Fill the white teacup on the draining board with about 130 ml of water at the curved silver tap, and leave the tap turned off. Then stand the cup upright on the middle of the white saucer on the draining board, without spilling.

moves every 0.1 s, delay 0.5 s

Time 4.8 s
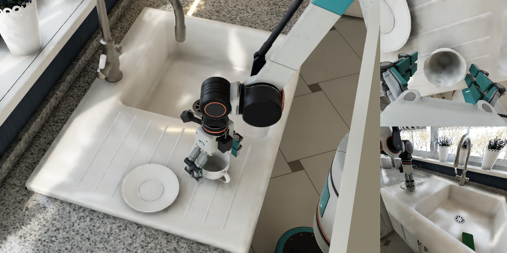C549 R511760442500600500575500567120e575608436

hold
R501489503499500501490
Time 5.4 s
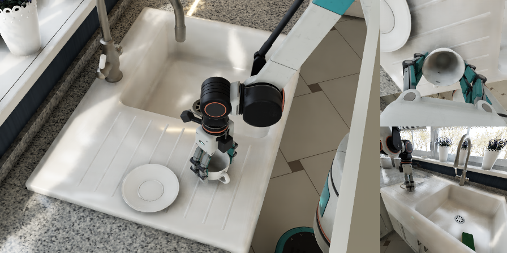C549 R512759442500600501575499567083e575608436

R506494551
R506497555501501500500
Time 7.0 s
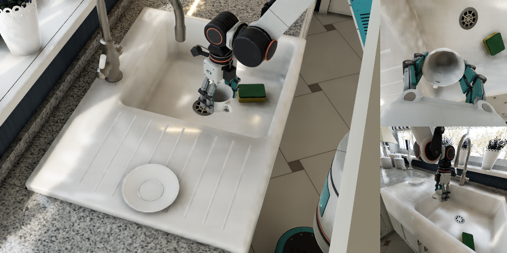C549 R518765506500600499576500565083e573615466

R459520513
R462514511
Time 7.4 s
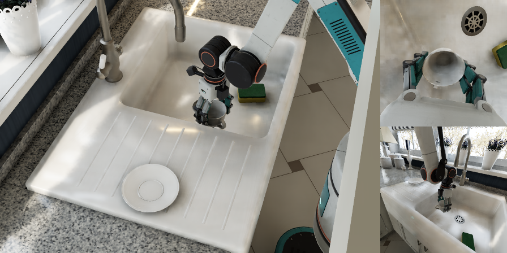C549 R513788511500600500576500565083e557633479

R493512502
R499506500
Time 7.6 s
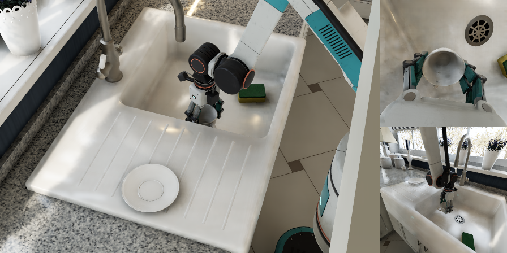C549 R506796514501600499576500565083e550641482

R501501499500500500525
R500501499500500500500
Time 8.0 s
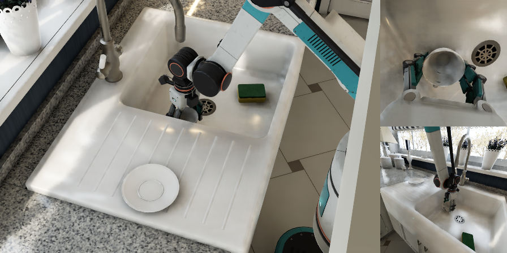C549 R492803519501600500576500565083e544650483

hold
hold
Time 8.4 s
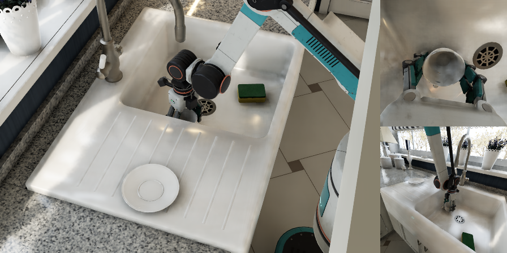C549 R492805519500600500576499565089e543652484

hold
hold
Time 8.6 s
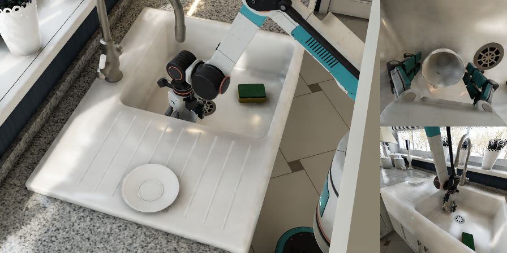C549 R492805519500600500576500565109e543652484

hold
hold
R501498498
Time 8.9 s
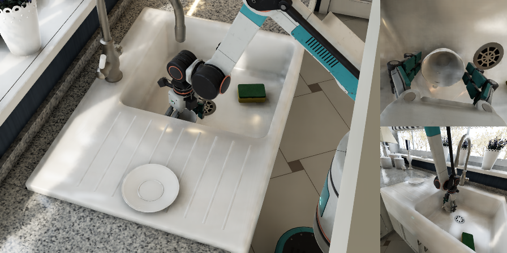C549 R492805519500600500576500565109e543652484

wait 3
R500488500
R501477500
R507474498
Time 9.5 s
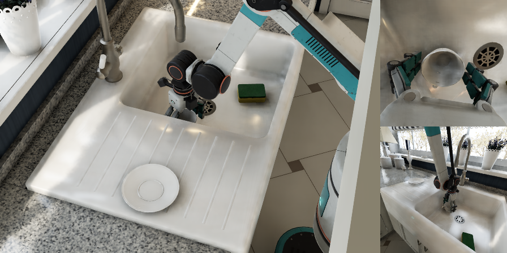C549 R492805518500600500576500565109e543652484

R514478495
R523485493
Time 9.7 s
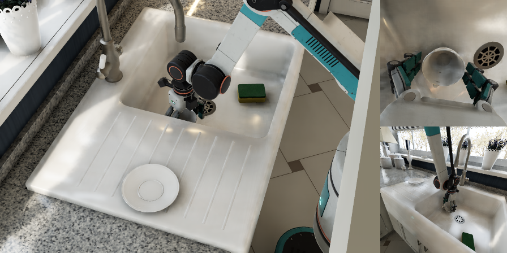C549 R492805518500600500576500565109e543652484

R531490491
R539486489500502501500
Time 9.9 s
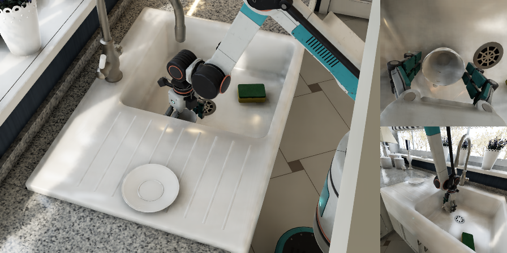C549 R492803518500600500576500565109e543650483

R542476487500503501500
R534462488500505501500
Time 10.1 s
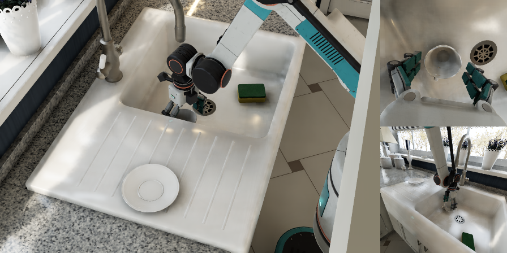C549 R493797518500600500576500565109e546646482

R522452490501507502503
R509448491501509503503
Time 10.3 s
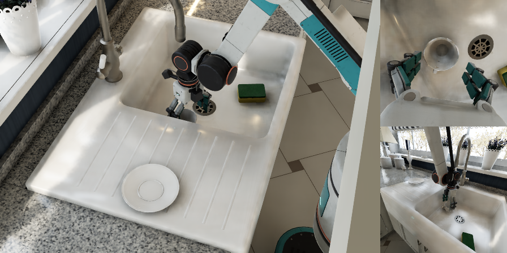C549 R498794516500600500576500565109e549642481

R500446490501511503494
R492447485501512503500
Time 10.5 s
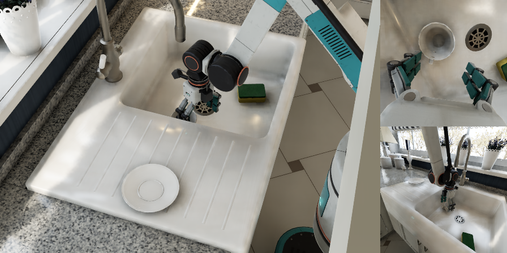C549 R506792514499600500577500564109e553637480

R487450479501513504490
R485458477501513505500
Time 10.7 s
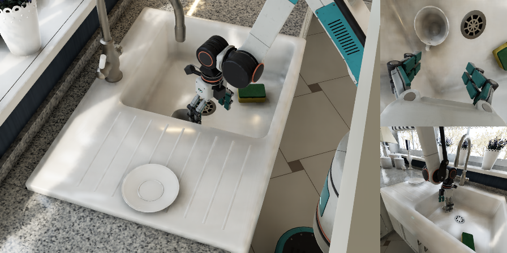C549 R514784511498600500579501561109e560629477

R484466476501513505494
R480469476501513505500
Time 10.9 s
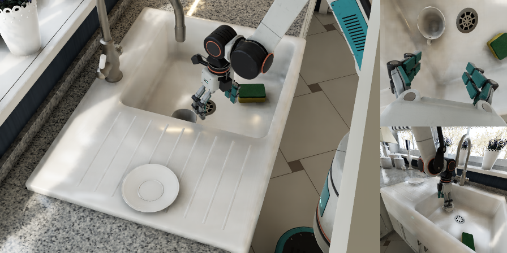C549 R516772509496600501583503556109e568620471

R475469476501514505492
R469469479501516506500
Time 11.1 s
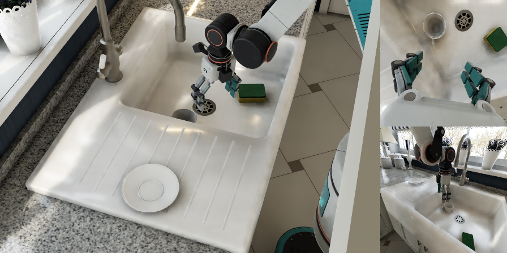C549 R515761506494600502588504548102e576613463

R462470484501517507491
R455473493501518507500
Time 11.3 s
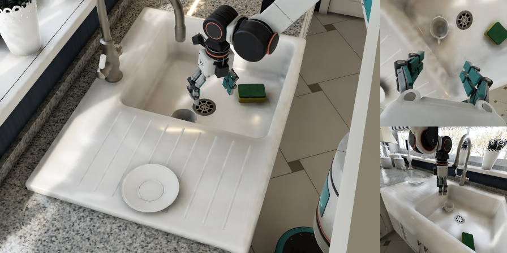C549 R511751501491600504592507539098e582608456

R450477503501518507493
R447483512501517506500
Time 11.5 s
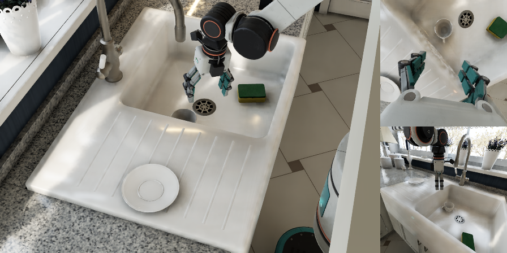C549 R507745496489599506595509529092e587605450

R447488518501516506493
R447490521502515506500
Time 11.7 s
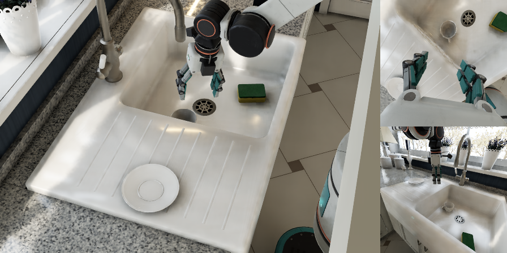C549 R501738491486599509598513518084e590604446

R448490521502514506494
R448490521501514506500
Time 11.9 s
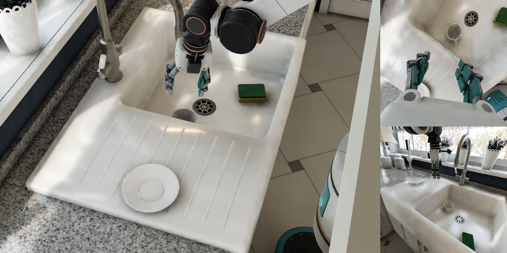C549 R491732490483598512598517504075e589604445

R449490522501514506494
R451491521502514506500
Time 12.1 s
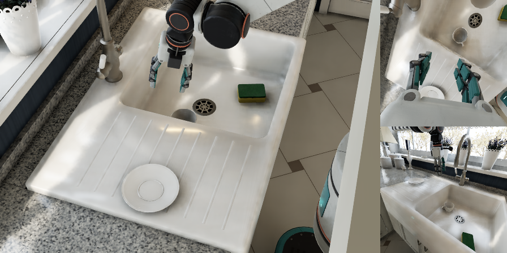C549 R480729492481597515597521491068e584605446

R456492518502512505500
R469494513501509504500
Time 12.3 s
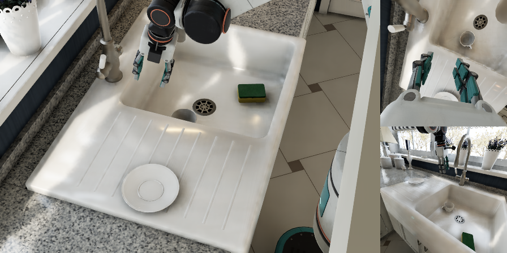C549 R468727497479596519595524480060e577608448

R482495508501506503500
R492496504
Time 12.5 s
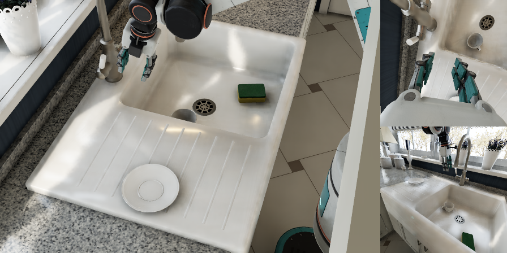C549 R457725502478595522591528471054e571612450

R497498501500500501503
R500499500500500501503
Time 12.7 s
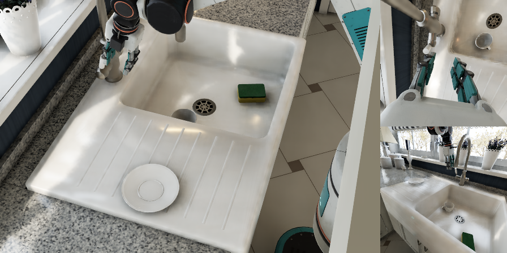C549 R446723507477594525587532461048e564616453

R501499500500500500503
R501498500500500500495
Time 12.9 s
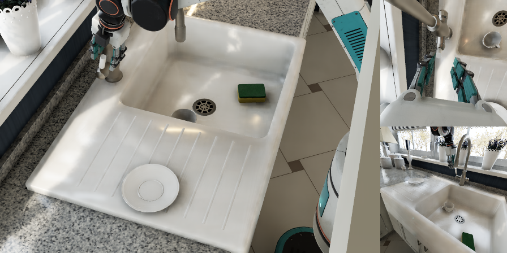C549 R439723510477593527583534455048e559620454

hold
hold
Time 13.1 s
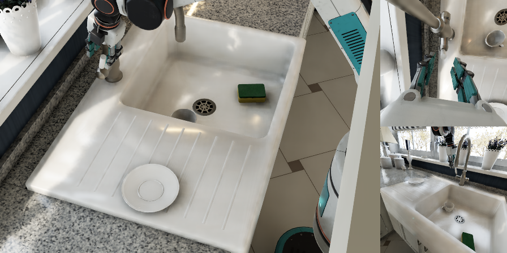C549 R437722511476593528581535454048e558621454

hold
R499507502
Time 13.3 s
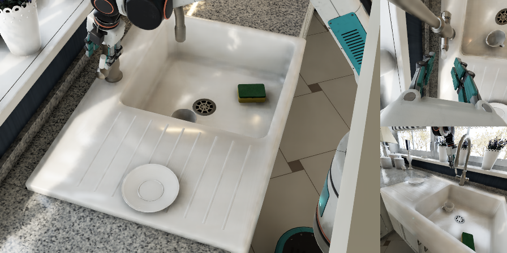C549 R437722511476593528581535453051e558621454

R496516505
R493524508
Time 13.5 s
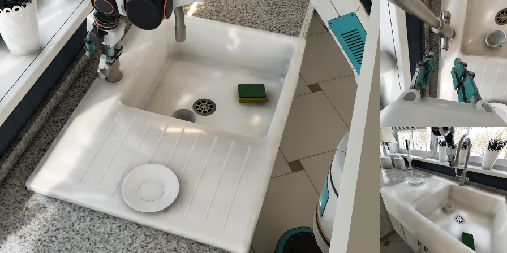C549 R437722511476593528581535453051e558621454

R493526508
R495521506
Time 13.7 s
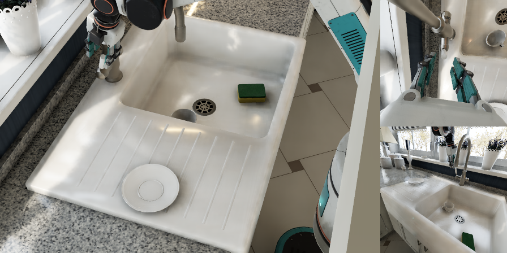C549 R437722511476593528581535453046e558621454

R498513504
R500506502
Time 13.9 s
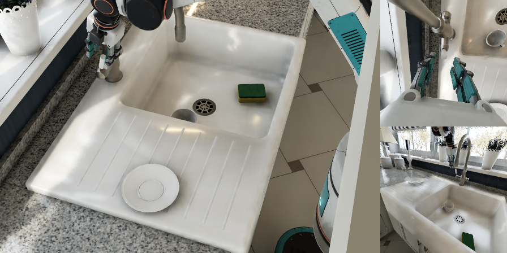C549 R436723511476593528581535453046e557621455

hold
hold
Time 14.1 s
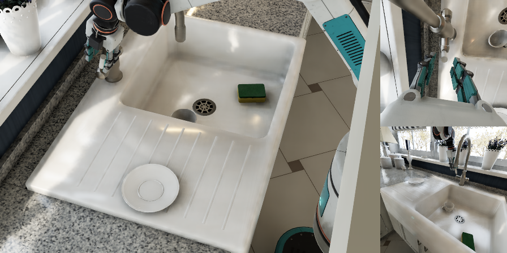C549 R435729513476593528581535454046e554624456

R501498500500500500463
hold
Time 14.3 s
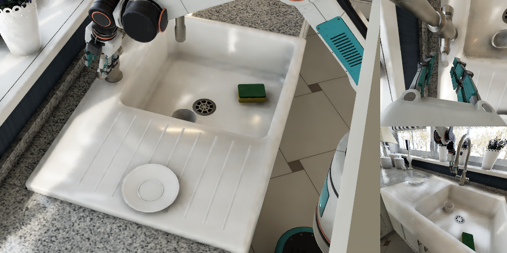C549 R433734514476593528581535454046e551627458

hold
hold
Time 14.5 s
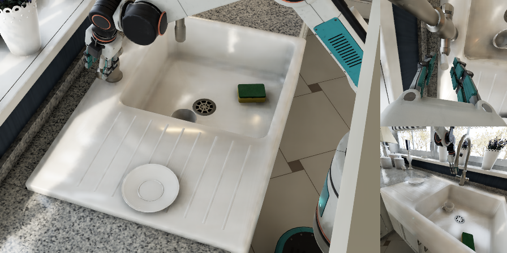C549 R433736514476593528581535454046e550628458

hold
R502499500500500500500
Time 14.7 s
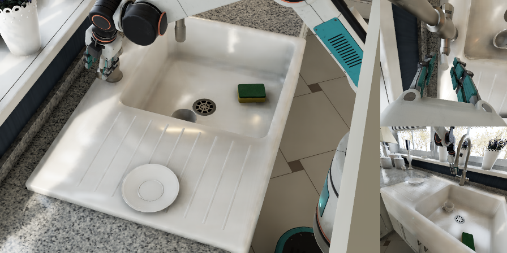C549 R433736514476593528581535453046e550628458

hold
hold
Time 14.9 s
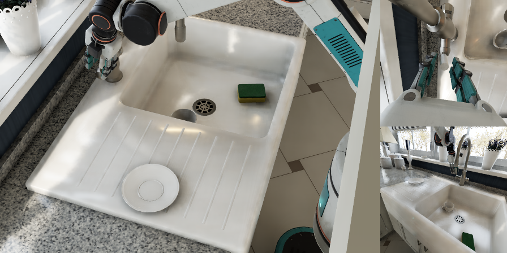C549 R433736514476593528581535454033e550628458

R505500499502500505500
R508502498504500512500
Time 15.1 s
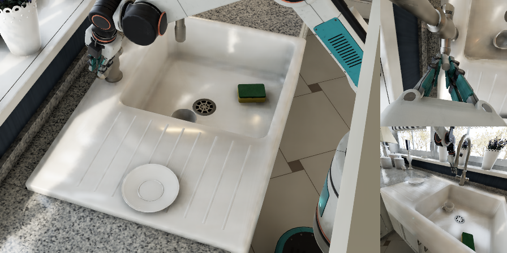C549 R433736515476593528581536454017e550628458

R510503497505500515500
R510503498504500514500
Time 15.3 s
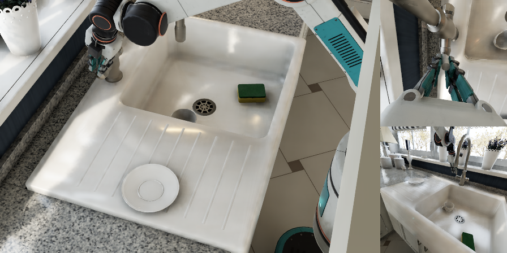C549 R433736515475592529581536454017e550628458

R509503498504500513500
R508502498503500511500
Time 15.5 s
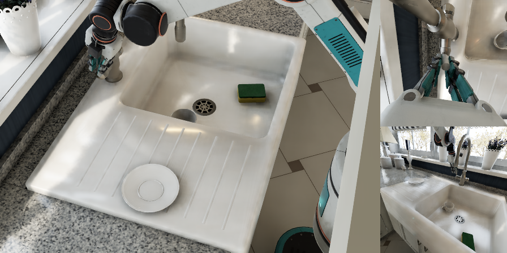C549 R433736514474592529581537454017e550628458

R505501499502500505500
hold
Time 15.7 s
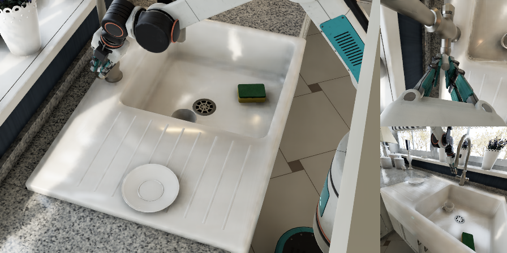C549 R434737514463587533576549456016e553625457

R502498500500500499500
hold
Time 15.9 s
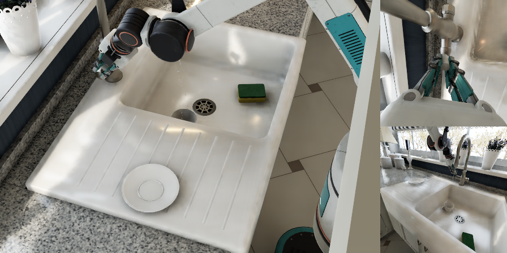C549 R436738513453581536569559458016e556622456

hold
hold
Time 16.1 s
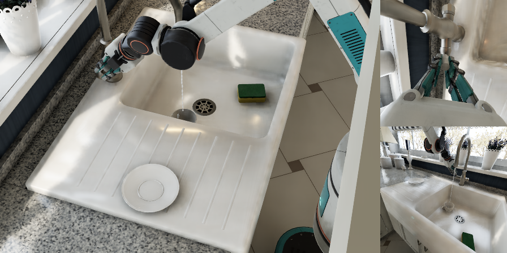C549 R437738513447576538564565460016e557621456

hold
hold
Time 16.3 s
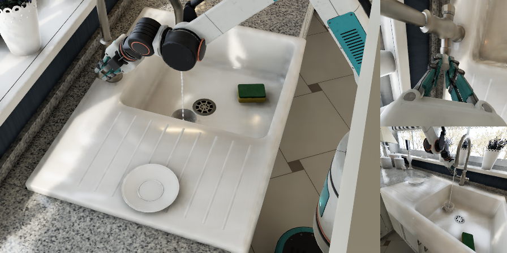C549 R437738513447576539564565460016e558621455

hold
hold
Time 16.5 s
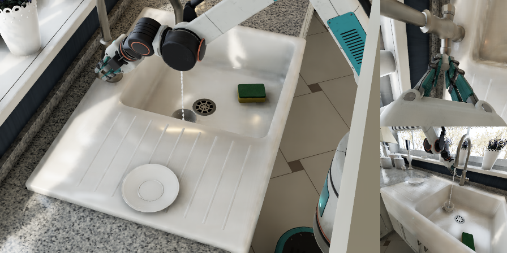C549 R437738513447576539564565460016e558621455

hold
hold
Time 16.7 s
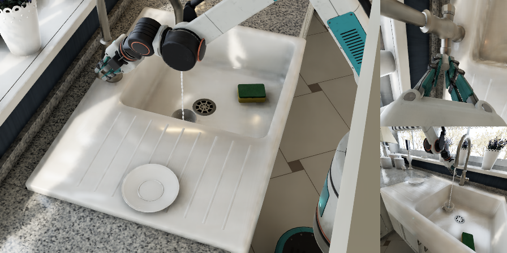C549 R437738513447576539564565460016e558621455

hold
hold
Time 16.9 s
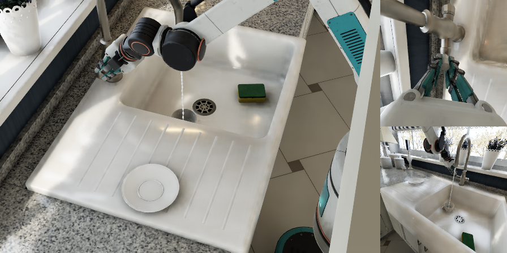C549 R437738513447576539564565460016e558621455

hold
hold
